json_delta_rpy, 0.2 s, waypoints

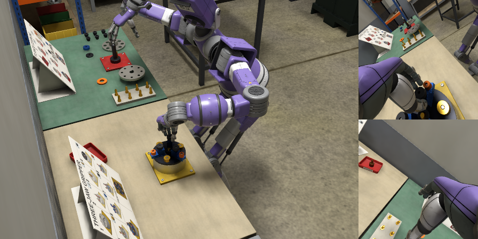R 422 -155 333, 0 0 -100, 100 0 0, 96, tips 15 -12 123, 21 106 124, 4 106 125, -13 107 122. L 424 324 124, -1 1 -100, -6 100 1, 31, tips 15 -23 124, 24 -70 125, 6 -69 125, -10 -41 64. Base. Camera 888 1447 1211, -32 -70 -64, -90 43 -2

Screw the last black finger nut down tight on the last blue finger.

{"right": {"position": {"x": 0.1, "y": -0.2, "z": -0.2}}, "left": {"position": {"x": 0.2, "y": -0.1, "z": 1.0}, "rotation": {"roll": -0.4, "pitch": -0.6, "yaw": 29.5}, "thumb": {"thumb_x": -0.3, "thumb_y": -0.3, "thumb_z": 0.0}, "index": {"index_x": -0.1, "index_y": 0.1, "index_z": 0.0}, "middle": {"middle_x": 0.0, "middle_y": -0.1, "middle_z": 0.0}, "ring": {"ring_x": 0.0, "ring_y": 0.9, "ring_z": 1.1}}, "base": {"forward": -0.1, "left": 0.0, "turn_left": 0.0}}
